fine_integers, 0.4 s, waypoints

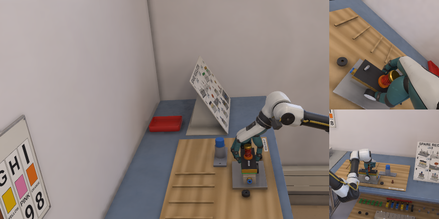R 519 -387 82, 0 1 -100, 99 -14 0, 44, tips 15 18 124, 23 77 125, 6 77 125, -10 43 56, -22 42 51. Base. Camera 737 746 776, 4 -92 -39, -99 0 -12
51888,-38732,8154,-23708,-20547,-43,4399,1498,1811,12422,2301,7713,12530,585,7706,12546,-1001,4329,5557,-2201,4164,5069,0,0,0

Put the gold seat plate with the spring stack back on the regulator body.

51898,-38776,8166,-23691,-20545,-44,4954,1505,1419,12428,2336,8088,12535,605,8025,12549,-1014,4354,5547,-2167,4163,5062,2,16,-3
